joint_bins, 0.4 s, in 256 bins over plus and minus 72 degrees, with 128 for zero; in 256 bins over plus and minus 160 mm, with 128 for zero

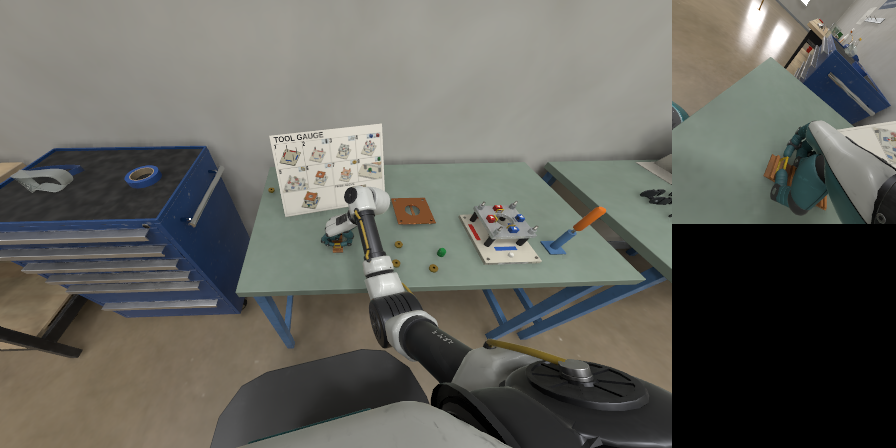R joints 30 -1 81 35 -100 -68, 518 -119 870, 0 0 -100, 21 98 0, 9, tips 18 29 106, 18 63 108, 6 44 69, -10 40 61, -21 40 55. Torso joints 402. Base. Head -12 48. Camera 74 -19 1502, 65 -14 -75, -21 -98 0

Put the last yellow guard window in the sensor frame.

131 133 134 132 125 139 14 128 128 128 129 127 127 128 128 127 128 129 127 128 129 127 128 128 128 128 128 128
